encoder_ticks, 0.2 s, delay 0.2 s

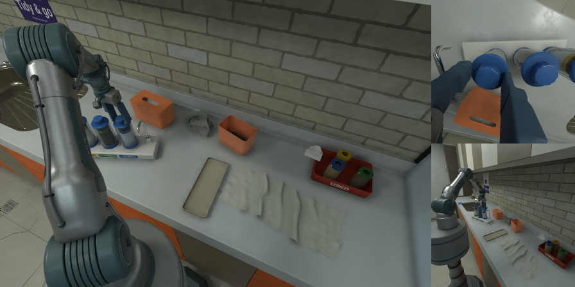R joints -50 47 82 0 51 39, 447 490 209, 0 0 -100, -19 98 0, 56. Torso joints 391. Base. Camera 49 -263 901, 56 33 -76, 53 -85 1
1482,2580,2984,2044,2624,2489,56,391,0,0,2048

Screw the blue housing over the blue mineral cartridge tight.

1478,2557,3032,2048,2600,2064,56,391,0,0,2048
